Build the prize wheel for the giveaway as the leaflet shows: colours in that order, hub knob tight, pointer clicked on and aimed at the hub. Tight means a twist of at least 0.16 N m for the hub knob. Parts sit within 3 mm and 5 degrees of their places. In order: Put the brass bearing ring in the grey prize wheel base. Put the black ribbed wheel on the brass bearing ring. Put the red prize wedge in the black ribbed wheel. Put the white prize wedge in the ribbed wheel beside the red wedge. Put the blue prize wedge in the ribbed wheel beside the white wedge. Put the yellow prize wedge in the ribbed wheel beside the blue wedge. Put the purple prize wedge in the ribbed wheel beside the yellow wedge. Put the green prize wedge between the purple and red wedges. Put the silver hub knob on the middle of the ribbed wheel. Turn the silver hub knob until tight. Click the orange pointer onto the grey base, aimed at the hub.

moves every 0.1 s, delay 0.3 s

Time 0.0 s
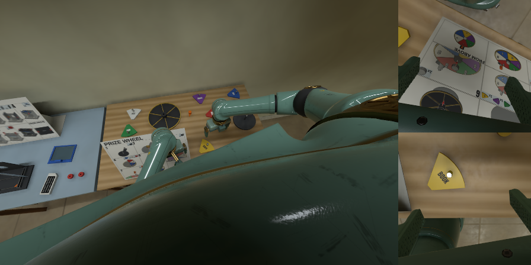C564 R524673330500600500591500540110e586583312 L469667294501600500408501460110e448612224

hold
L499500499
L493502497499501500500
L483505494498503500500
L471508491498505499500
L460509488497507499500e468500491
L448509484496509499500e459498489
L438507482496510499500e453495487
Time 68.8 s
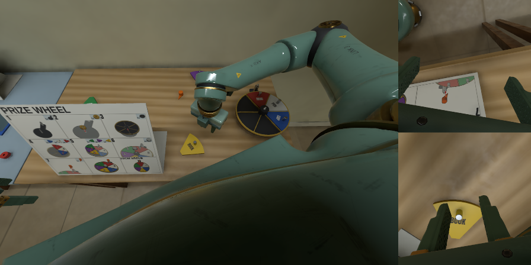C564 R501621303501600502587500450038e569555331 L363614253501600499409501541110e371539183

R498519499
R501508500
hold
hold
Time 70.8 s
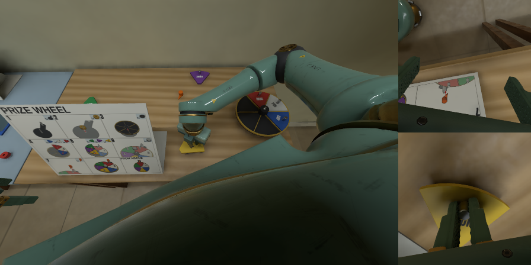C564 R496629301500600500588500452013e561561330 L363614253501600499409501541110e371539183

R539490512499525500500
R539497512499535499500
R542500514500539499500
R546500516500540499500
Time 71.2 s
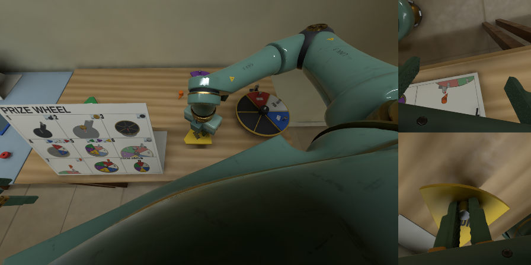C564 R507616304499600500577501436013e575554330 L363614253501600499409501541110e371538183

R547501516500540500500
R545502514500540500500
R543501511500540499500
R543499508500540499500
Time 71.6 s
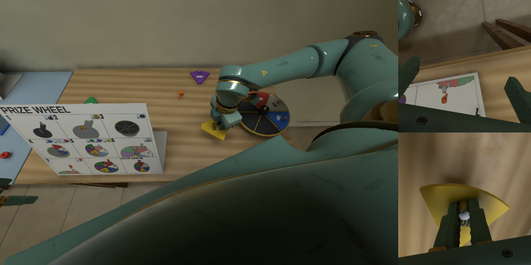C564 R526617311499600499528500404013e598553320 L363614253501600499409501541110e371538183

R548499507500540498500
R554500506499539498500
R555501501497539498500
R553501497496539498500
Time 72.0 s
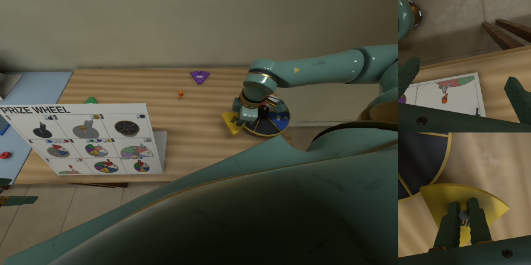C564 R545617315500600499469500405013e616547306 L363614253501600499409501541110e371538183

R544501495496539498500
R535502495496537499500
R527508497497523499500
R520513498499508499500
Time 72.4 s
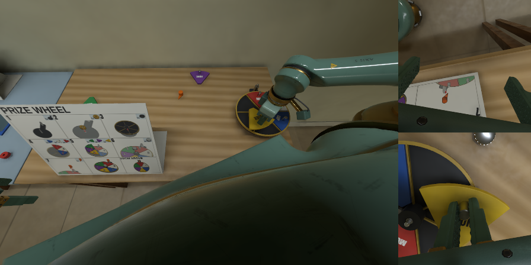C564 R569618314501600493418497443013e627535290 L363614253501600499409501541110e371538183

R512510499
hold
hold
hold
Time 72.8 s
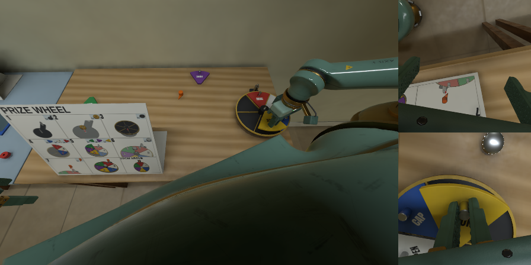C564 R576622313500600491411496455013e629531285 L363614253501600499409501541110e371538183

R499510500
R500520500
R500520500
R500515501
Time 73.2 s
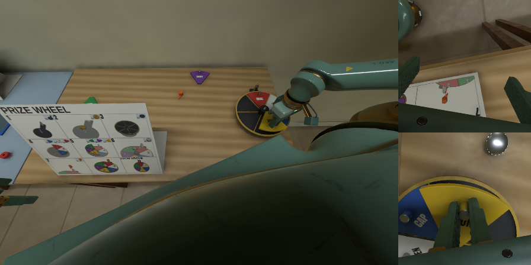C564 R576623314500600491411496455013e629532286 L363614253501600499409501541110e371538183

R499509502501500501500
R500505503503500501500
R501504502506500500500
R500505500507500500500
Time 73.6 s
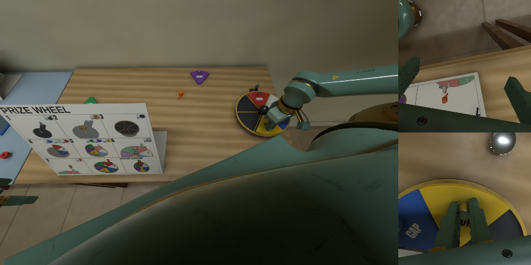C564 R576630314500600491411496455013e628535288 L363614253501600499409501541110e371538183

R500504500505500500500
R500501500
hold
hold
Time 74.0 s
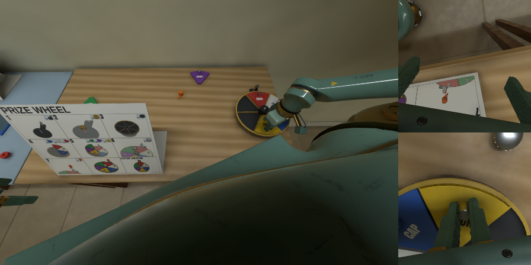C564 R576632315500600500411500455013e628535288 L363614253501600499409501541110e371538183

R500499499500500500514
R500499500500500500512
R500500500
hold
R500494499
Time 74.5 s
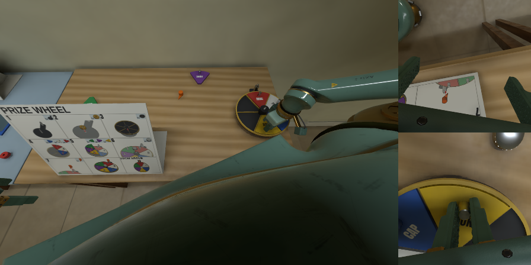C564 R576632314500600500411500454027e628535288 L363614253501600499409501541110e371538183

R501482499
R494472508501500501500
R482468523502501501500
R472475537504502502500
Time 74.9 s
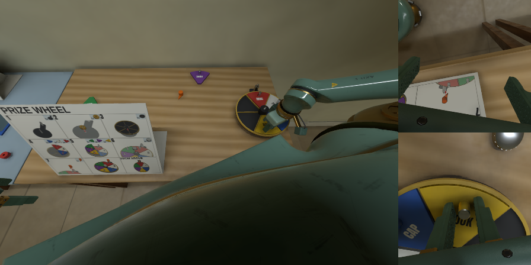C564 R576630314500600500411500454025e629533286 L363614253501600499409501541110e371538183

R464488545507504503500
R461497548509505504513
R461501548508504504500
R461502548508504504500e473521535
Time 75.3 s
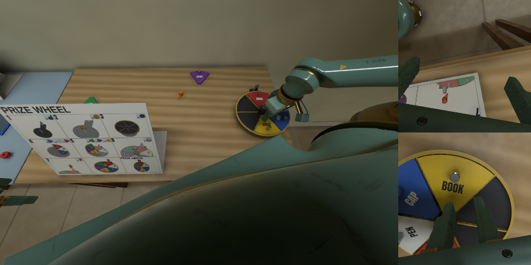C564 R568619326498600504410500456025e626537292 L363614253501600499409501541110e371538183

R460502549508504503500
R459502549509504503500
R458503548509504503500
R460502549509504503500
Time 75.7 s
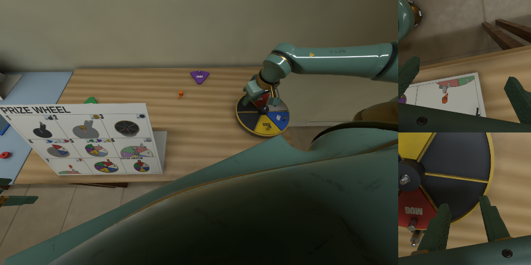C564 R551620346493598516407500462038e615546307 L363614253501600499409501541110e371538183

R462501551509504503500
R463501551509504503500
R463500551509504503500
R461500550509504502500
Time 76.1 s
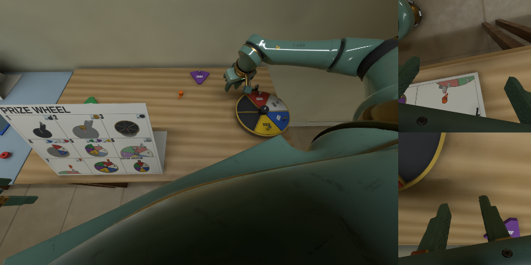C564 R534621366491596527405500468038e599554319 L363614253501600499409501541110e371538183

R459501551509504502500
R459503550510504502500
R461506549511504503500
R468511541509504502500
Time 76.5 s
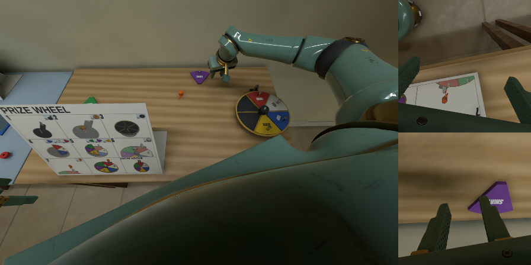C564 R518621388489592538404500473038e580559327 L363614253501600499409501541110e371538183

R480517526
R490515513
R497508505
hold
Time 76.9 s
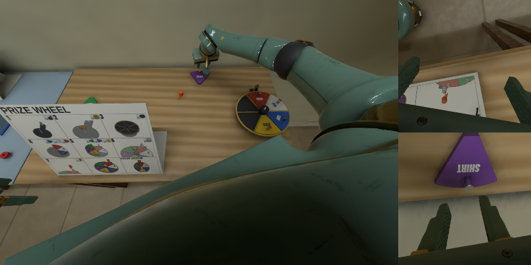C564 R503625406489587549402500479038e558563329 L363614253501600499409501541110e371538183

hold
R501500500501500500500
hold
hold
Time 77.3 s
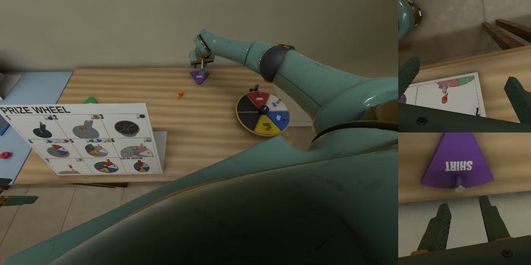C564 R502628409489586550402500479038e555564329 L363614253501600499409501541110e371538183

R501508501
R501517502
R501522501
R500520500
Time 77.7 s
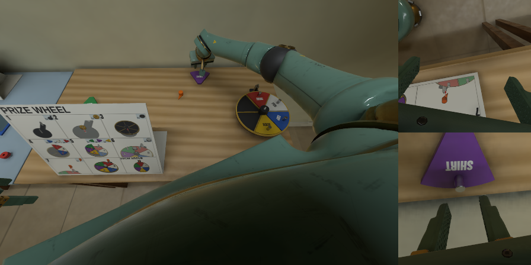C564 R502628409489586551402500479038e555565329 L363614253501600499409501541110e371538183

R501514499
R501508499500500500462
hold
R501500500
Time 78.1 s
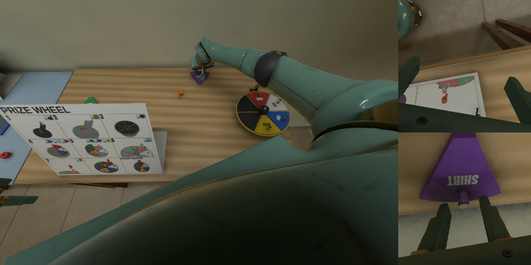C564 R502637409489586550402500479038e550569327 L363614253501600499409501541110e371538183

hold
R500498500
R500488499
R501474497
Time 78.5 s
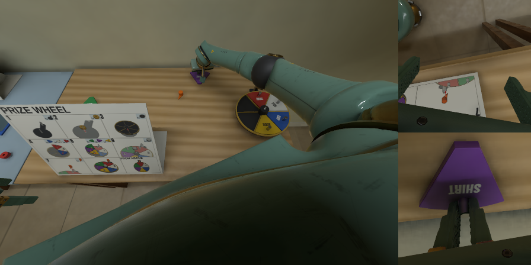C564 R503638409489586550402500479013e550569327 L363614253501600499409501541110e371538183

R508458489
R514451480500498500500
R518460474500489500500
R518476471500479500500
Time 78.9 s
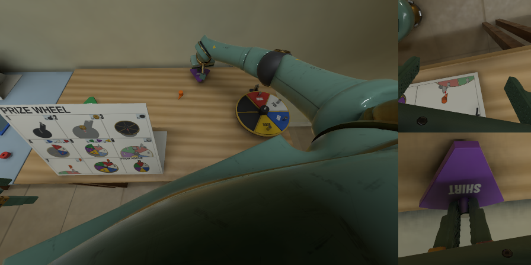C564 R504629407489586551402500479013e559565329 L363614253501600499409501541110e371538183

R517487469500470500500
R518492466500464501500
R523496459501461501500
R529498453501460501500
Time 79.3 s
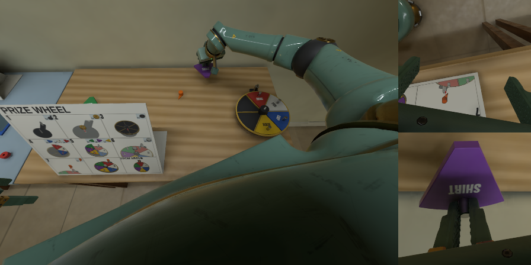C564 R511616396476585547411501454013e581559327 L363614253501600499409501541110e371538183

R531499449500460501500
R530499447500460502500
R530500447500460502500
R532501446500460502500
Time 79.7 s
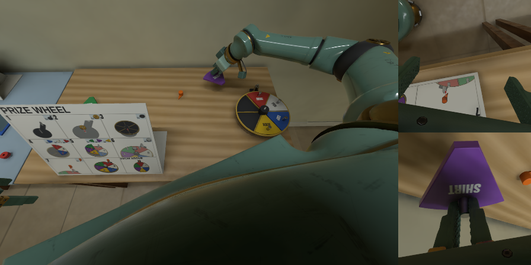C564 R521615377454584528450502414013e602554317 L363614253501600499409501541110e371538183

R534501446500460502500
R537501447499459502500
R537500446499459502500
R536500447499460502500
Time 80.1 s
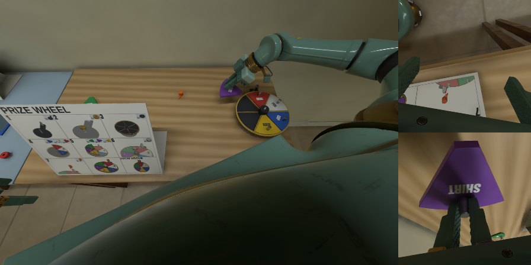C564 R536616352444583496512503401013e615548306 L363614253501600499409501541110e371538183

R530501455499463501500
R523504465498468501500
R516510475498480501500
R511515482499492500500
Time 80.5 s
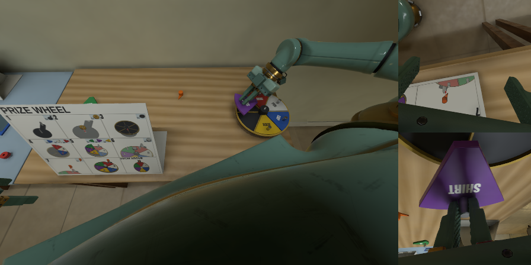C564 R549616334451582469557503418013e620544300 L363614253501600499409501541110e371538183

R506511490
R502504496
hold
hold
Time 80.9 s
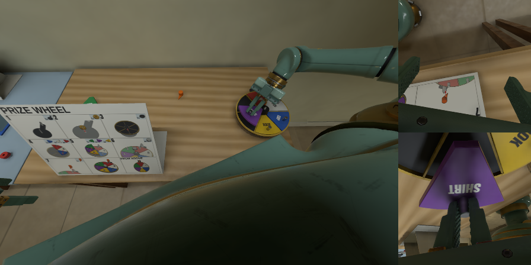C564 R554621326457581460571502429013e621544299 L363614253501600499409501541110e371538183

R501508500
R502517499
R501518499
R500514500
R501509501501500499500
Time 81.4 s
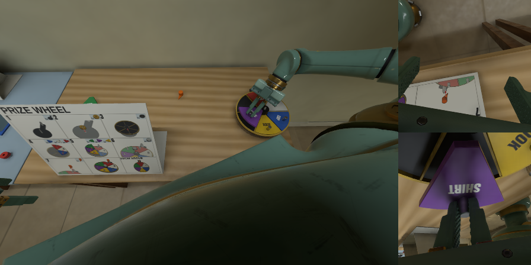C564 R554623326457581460571502429013e620546300 L363614253501600499409501541110e371538183

R502506501502500498500
R501506500503500495500
R499506499504500494500
R499504499503500496500
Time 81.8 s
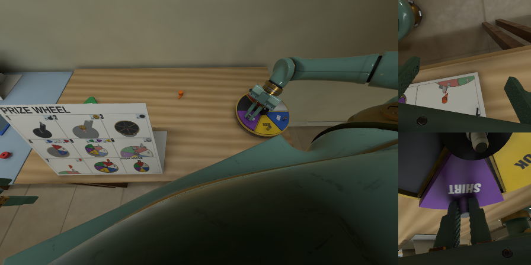C564 R554629326458581460571502429013e619547301 L363614253501600499409501541110e371538183

hold
hold
R500501500500500500515
R500501500500500500512
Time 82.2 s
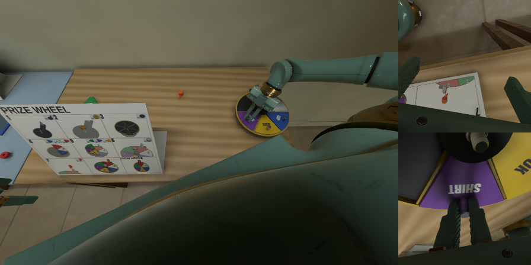C564 R554630326463586464571500429013e619548301 L363614253501600499409501541110e371538183

hold
hold
R500497500
R500486500
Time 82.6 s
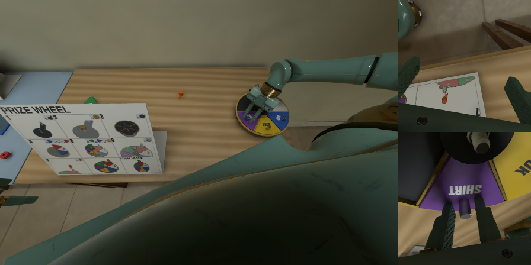C564 R554631326463586464571500429025e619548301 L363614253501600499409501541110e371538183

R497474501
R485465510502500498500
R470463520504501496500e488499516
R456469528506502493500e476505529
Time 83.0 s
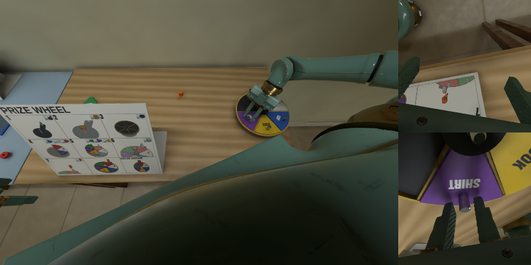C564 R554625326463586464571501429025e620546300 L363614253501600499409501541110e371538183

R449477532508502491513
R447481533509502491500
R448480533509502491500
R448480532508503491500
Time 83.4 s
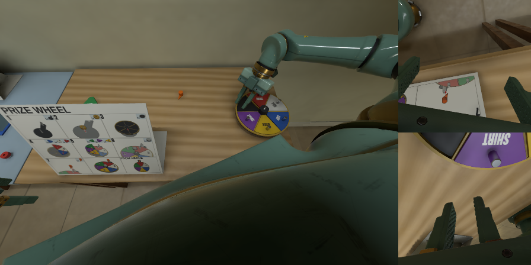C564 R537613337471592472569500428038e611547311 L363614253501600499409501541110e371539183

R447481533508503492500
R449482534509502492500
R453483534509502491500
R454484533508502491500
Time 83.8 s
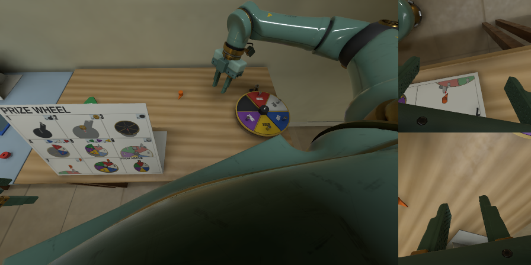C564 R515604351483597484566499425038e589548326 L363614253501600499409501541110e371539183

R454485530508502492500
R461488524507502493500
R472492517505501495500
R486496509503500498500
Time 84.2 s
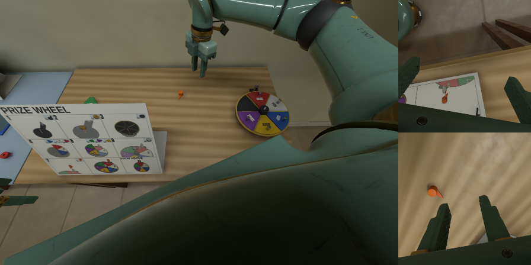C564 R495597365495600495564499423038e562542334 L363614253501600499409501541110e371539183

hold
hold
hold
hold
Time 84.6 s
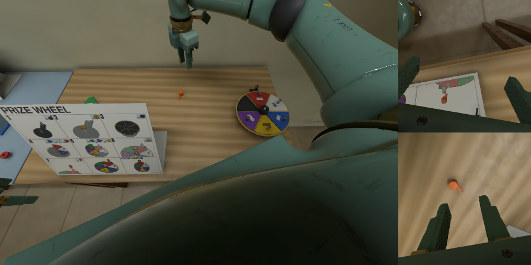C564 R487595369500600499563500422038e551539335 L363614253501600499409501541110e371539183

hold
hold
R501501500
hold
hold
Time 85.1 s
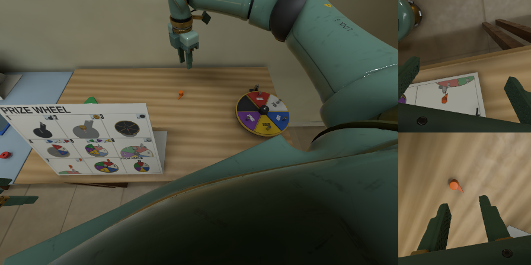C564 R487595369500600500563500423038e551539335 L363614253501600499409501541110e371539183

hold
B501501500
B503506501
B506513503
B510520505
